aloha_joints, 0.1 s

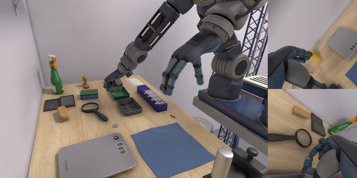R joints 0 31 -20 114 -38 2 57, 711 -301 93, 0 0 -100, 83 -56 0, 6, tips 15 25 90, 15 50 91, 5 38 53, -9 35 47. L joints -2 1 0 115 -3 27 5, 652 107 286, 0 0 -100, -100 0 0, 81, tips 13 10 103, 18 -89 104, 3 -89 105, -11 -90 102. Torso joints 580. Camera 892 395 436, -35 -84 -42, -93 38 1
[-0.039, 0.011, 0.006, 2.009, -0.058, 0.478, 0.087, 1.00, 0.013, 0.010, 0.103, 0.018, -0.089, 0.104, 0.003, -0.089, 0.105, -0.011, -0.090, 0.102, -0.005, 0.542, -0.356, 1.983, -0.660, 0.038, 0.996, 0.07, 0.015, 0.025, 0.090, 0.015, 0.050, 0.091, 0.005, 0.038, 0.053, -0.009, 0.035, 0.047, 0.580]

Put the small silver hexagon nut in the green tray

[-0.039, 0.011, 0.006, 2.009, -0.059, 0.478, 0.087, 1.00, 0.013, 0.010, 0.103, 0.018, -0.089, 0.104, 0.003, -0.089, 0.105, -0.011, -0.090, 0.102, 0.055, 0.542, -0.394, 1.994, -0.632, 0.041, 1.003, 0.00, 0.015, 0.031, 0.088, 0.016, 0.044, 0.088, 0.005, 0.037, 0.054, -0.008, 0.035, 0.048, 0.580]
